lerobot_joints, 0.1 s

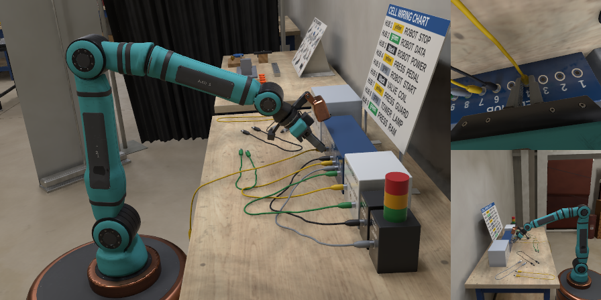R joints 0 -2 114 8 26 -11, 761 18 60, 68 6 -73, -10 100 -1, 13. Base. Camera 674 -1350 608, -14 92 -37, 99 12 -8
{"j1.pos": -0.4, "j2.pos": -2.4, "j3.pos": 114.0, "j4.pos": 7.6, "j5.pos": 25.8, "j6.pos": -10.9, "grip.pos": 12, "forward.pos": 0.0, "left.pos": 0.0, "turn_left.pos": 0.0}

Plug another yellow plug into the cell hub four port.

{"j1.pos": -0.5, "j2.pos": -2.5, "j3.pos": 113.8, "j4.pos": 7.2, "j5.pos": 26.6, "j6.pos": -10.5, "grip.pos": 26, "forward.pos": -0.2, "left.pos": 0.0, "turn_left.pos": 0.0}
